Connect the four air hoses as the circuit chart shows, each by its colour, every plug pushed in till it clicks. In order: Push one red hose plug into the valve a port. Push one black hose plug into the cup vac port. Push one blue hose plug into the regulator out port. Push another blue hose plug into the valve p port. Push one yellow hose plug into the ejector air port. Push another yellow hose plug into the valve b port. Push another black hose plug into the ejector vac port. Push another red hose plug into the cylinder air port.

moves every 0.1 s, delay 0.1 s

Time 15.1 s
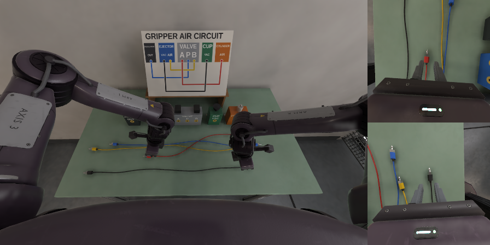C556 R569665304534594501503500400028e603558291 L457665317465594501502500600026e427550307 E500556

R499499499500500500495
hold
hold
R499499499500500500506
hold
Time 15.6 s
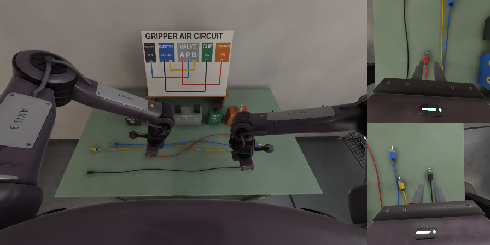C556 R569665304534594501503500400026e603558291 L457665317465594500502500600026e427550307 E500556

R498499499
hold
hold
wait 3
R503502497 L498504498
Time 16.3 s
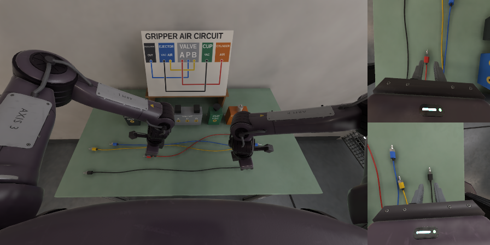C556 R568665304534594500503499400026e603558291 L457665317465594500502500600026e427550307 E500556

R506507496 L498508497
R510513496501499500500e502503497 L497513496
R512517496 L496517496501499500500
R510517497 L496517496
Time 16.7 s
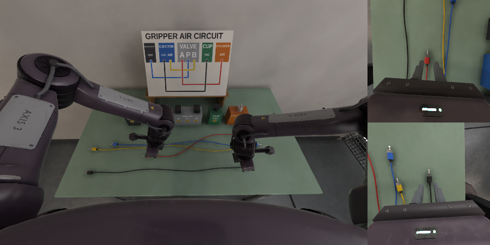C556 R571668303534594501503500400026e604559290 L456669316465594500502500600026e428553307 E500556

R508515498 L495515497e496515498
R505512499 L495512499e493516497
R502509499 L495510499
R501504499 L497505499
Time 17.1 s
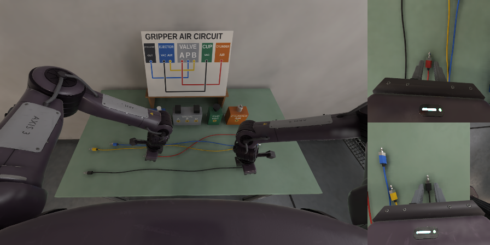C556 R575676302534594501504500400026e605562289 L454676316465594501501499600026e426559307 E500556

hold
hold
R499499499500500500474 L500499499500500499474
hold
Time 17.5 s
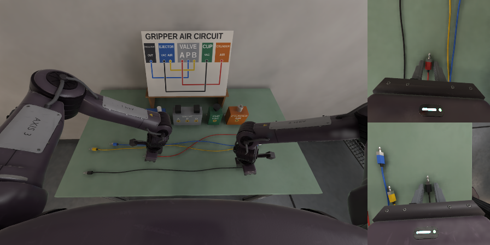C556 R575677302534594501504500400026e605562289 L454677316465594501501499600026e426560306 E500556

hold
hold
hold
hold
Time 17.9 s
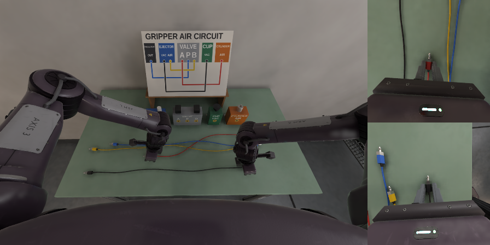C556 R575677302534594501504500400016e605562289 L454677316466594501501500600016e426560306 E500556

hold
hold
R498495499 L500495499
R496489500500499500500 L502489499500501500500
R492481504500496500500 L506481502500504500500
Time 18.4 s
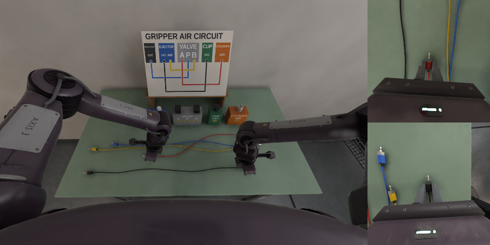C556 R575676302534594501504500400016e605562289 L454676316466594501501500600016e425560306 E500556

R488476509500493500500 L510476505500507501500
R483476516500486499500 L516477508500514500500
R479478521500479499500 L520480512500521500500
R477483523500476500500 L521484514500524500500
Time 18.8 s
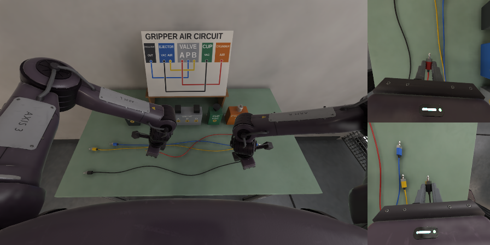C556 R569666308534594507521500402016e604558291 L460666319467594506518500598016e427554307 E500556

R478488523500476500500e489490511 L521488515500524500500
R479492523500476500500e489491510 L522492515500525500500
R479495523500475500500e489494507 L523495515501525500500
R478498523501475500500e492497507 L522497514501524500500
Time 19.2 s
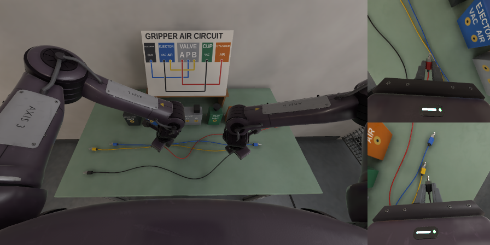C556 R559661318529594518555499417016e599553295 L470662326471594518554500584016e434549308 E500556

R478499523501475500500e492497506 L521499513500524500500
R478499522500475500500e492495506 L522500514500525499500e504501500
R478500522500476500500e492496505 L521501515500525499500e501505500
R478501523500476501500e493497504 L519502515500525500500e500505501
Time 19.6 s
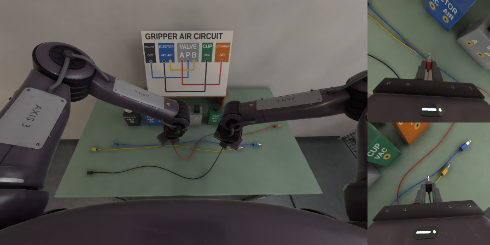C556 R550661329520594528583499444016e595551298 L480662333480594528581500558016e438547309 E500556

R480501525500475501500e498502501 L517502517501525500500e495507501
R483504526500475500500e502509499 L514505519501524499500e493510500
R487507526501477500500e499507501 L510508520500523500500e490512500
R491508524501480500500e497504502 L506508520500520500500e493510498
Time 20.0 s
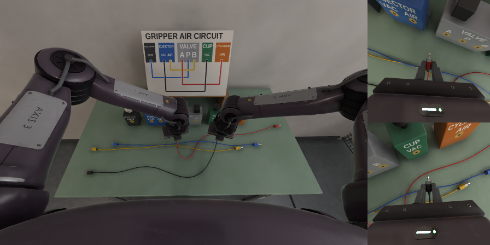C556 R542663341508594533598499478016e593552299 L487664341491594533597500524016e437550309 E500556

R494508521500484500500e498507501 L503508518500516499500e493510499
R497507515500489501500e500509500 L501506513500511499500e493510498
R499505509500493501500e501508499 L500504508500507500500e496509499
R500502504e500505500 L500502503
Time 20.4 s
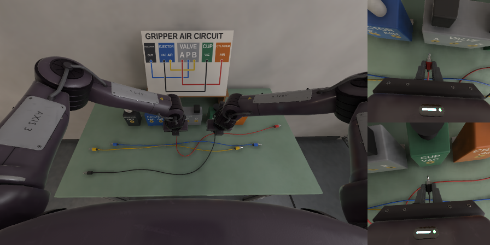C556 R540667349500594534600500500016e593555298 L489667348499594534600500503016e434554308 E500556

Re499502501 L500500500501501500500
hold
hold
hold
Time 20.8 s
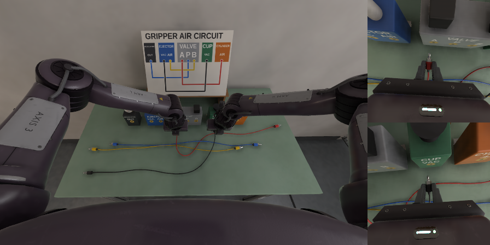C556 R540667350499594534600500501016e593556298 L489668349500594535600500501016e433555308 E500556

hold
hold
L498499498
hold
L499499499
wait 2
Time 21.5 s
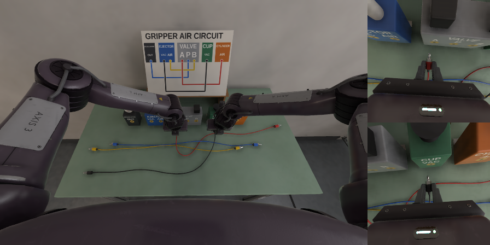C556 R540667350499594534600500501016e593556298 L489668349499594535600500501016e433555308 E500556

R502498503 L502499503
R504497508 L504499508
R505497512 L504500512
R504498513 L504500514
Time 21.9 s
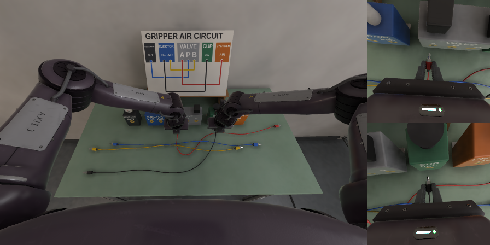C556 R541667353500594534600500501016e593555298 L490668352499594535600500501016e434555308 E500556

R502499513 L503499513
R501499511 L501498512
R500499510 L499498511
R499498512 L499499512
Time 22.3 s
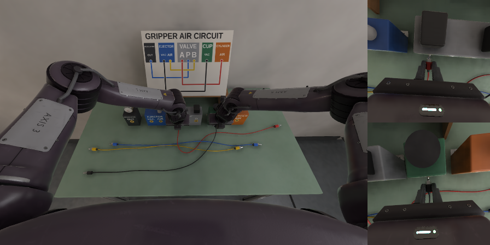C556 R542667358499594533600500501016e592556299 L491668358499594534600500501016e437557308 E500556

R499498513 L499499513
R499498514 L499499514
R499498514 L499499514
R499498512 L499499509
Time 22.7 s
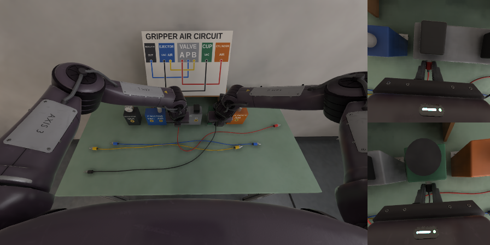C556 R542667362500595532600500501016e589557303 L491668362499594533600501501016e439558310 E500556

R499498506 L499499505e494506499
R499498501 L499499501
R499498498 L499499499
R499498496 L500499496
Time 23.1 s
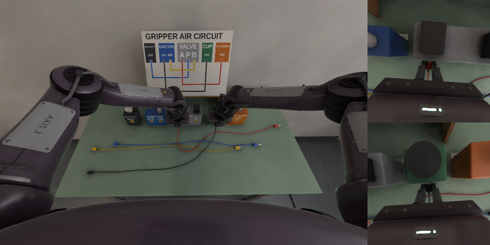C556 R542667361500594533600500501016e590557301 L491668360499594534600500501016e437559308 E500556

hold
hold
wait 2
R499498496500500500514 L499499497500500500514
R499498496500500500510 L499499497500500500510
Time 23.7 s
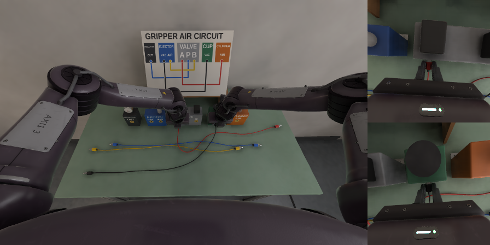C556 R542667360500594534600500501016e591556299 L491668359499594535600500501016e436559307 E500556

hold
hold
L499498498
L499499499
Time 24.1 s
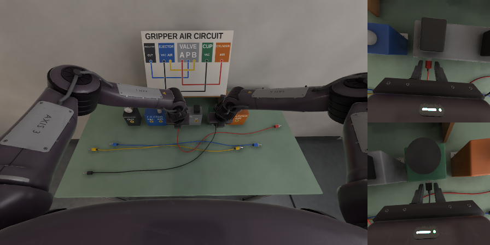C556 R542667359500594534600500501026e591556300 L491668359499594535600500501026e436559308 E500556

R500497499 L499497499
R500492497 L499493497
R501485492500502500500 L497485492500498499500
R502480486500505500500 L492478485500496499500
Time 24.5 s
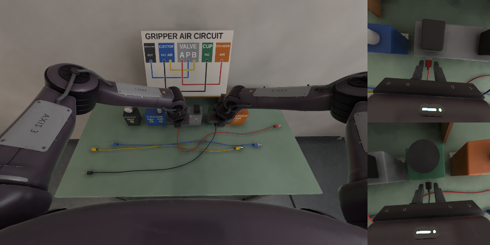C556 R542665358500594534600500501026e592555299 L491666358499594535600500502026e436558308 E500556

R506478481501511499500 L483476479500491500500
R510480478501518499500 L470480474500483500500
R514487479500523500500 L461487477500477500500
R518493483499525500500e503499500 L454497484499476500500
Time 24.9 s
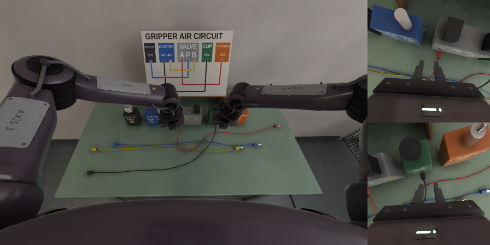C556 R546656351507594534598500479026e597552297 L481656349493594534598499521026e426553307 E500556

R522500486499525500500e500501499 L453503489499475500500
R524503489500525499500 L453505491499475501500
R525505489500525499500 L455505491500475501500e482503494
R525504489500525500500 L456504490500475500500e483503492
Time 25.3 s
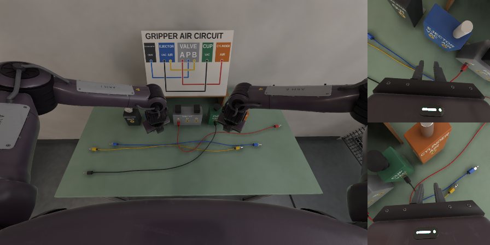C556 R556656345519594528583500444026e599552295 L461657344481594528583500556026e416553303 E500556

R525504488500525500500 L457503490500476500500e482504491
R525505488500525500500 L457504490500476500500e482503491
R525505488500524500500 L456505489500476500500
R525504488500524500500 L455504489500476500500
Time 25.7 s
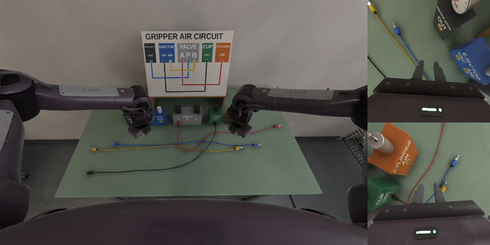C556 R568659341528594519555500417026e601555294 L442660340472594520556499583026e407555299 E500556

R525504488500525499500 L454504489499475500500
R526506487500524499500 L452504489499476500500
R525506488500522500500 L455504489500479501500
R523504490500518500500 L461503490500483501500
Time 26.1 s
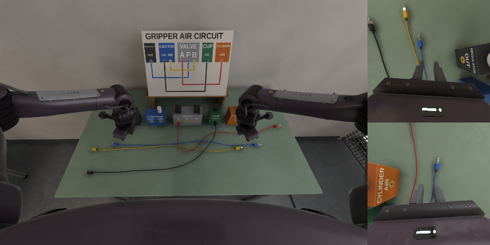C556 R579661335534594507521500402026e604557291 L421662336467594507522500598026e397556293 E500556

R518503491500513500500 L470502493500488500500
R512502493500509500500 L481501496500493500500
R507501496500505500500 L490500497500496500500
hold
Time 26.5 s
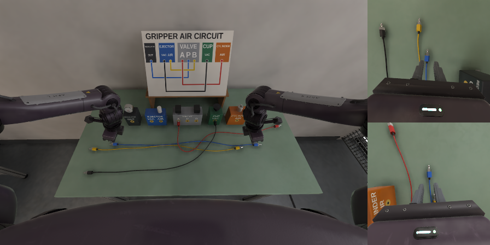C556 R586663333534594501503500400026e607559288 L410663333466594502506500600026e391557288 E500556

R501500499
L500500499
hold
L500499499
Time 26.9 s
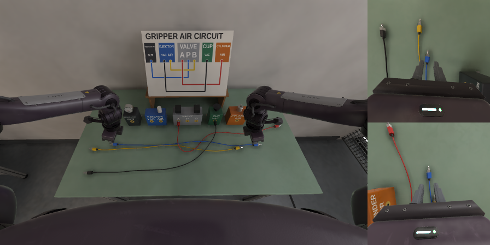C556 R587663332534594501502500400026e607559288 L409663333466594502505500600026e390557287 E500556

hold
R501499499 L501498499
hold
L501499499
hold
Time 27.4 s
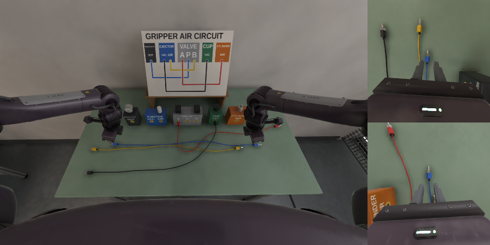C556 R587663332534594501502500400026e607559288 L410663333466594502505500600026e390557287 E500556

hold
R502502499 L500503499e504499504
R504506498 L499507498
R509512498500501500500 L498512497
R512516498 L497517496
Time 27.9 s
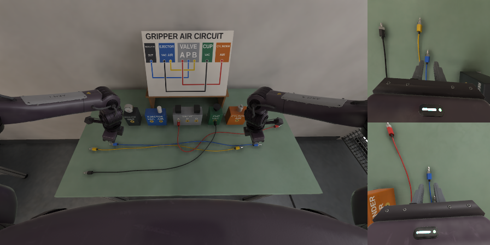C556 R588664332534594501502500400026e607559288 L409664333466594502505500600026e391557288 E500556

R512517498 L497518497
R510515498500501500500 L497516498
R507513499e496504503 L496514498
R505512499e495504504 L496512499
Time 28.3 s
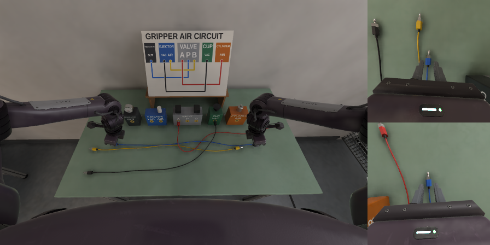C556 R593672332535594500501500400026e608562287 L408672332466594501505500600026e392561288 E500556

R504510499 L496510499
R503507499 L497507499
R502503499
L500500499
